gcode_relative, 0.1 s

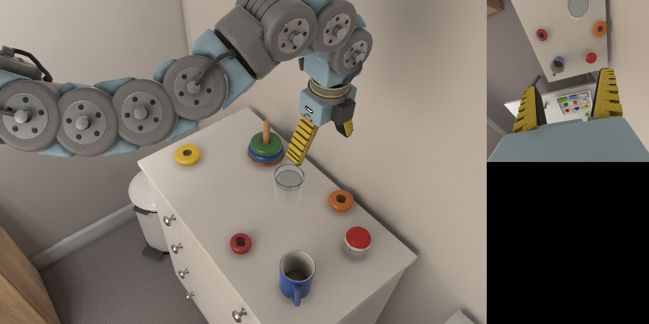R 189 -595 387, 0 0 -100, 38 -93 0, 92. Base. Camera -307 -343 948, 65 -14 -74, -23 -97 -2

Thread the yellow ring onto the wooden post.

G91 G1 X5.1 Y3.4 Z0.0 A0.0 B0.0 C1.0 S91.9
